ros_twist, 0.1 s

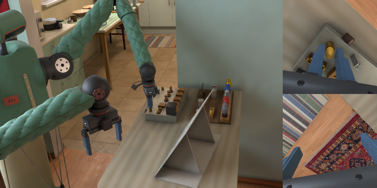R 797 68 330, 0 0 -100, 0 100 0, 110. L 333 631 85, 0 -1 -100, -87 50 0, 21. Base. Camera 1647 -378 972, -73 53 -44, 62 78 -8

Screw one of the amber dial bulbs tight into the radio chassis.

right_twist: {linear: {x: 0.000, y: 0.000, z: 0.000}, angular: {x: 0.00, y: 0.00, z: 0.00}}
right_gripper: {position: 0.110}
left_twist: {linear: {x: 0.000, y: 0.000, z: 0.000}, angular: {x: 0.00, y: -0.01, z: 2.06}}
left_gripper: {position: 0.021}
cmd_vel: {linear: {x: 0.000, y: 0.000}, angular: {z: 0.00}}
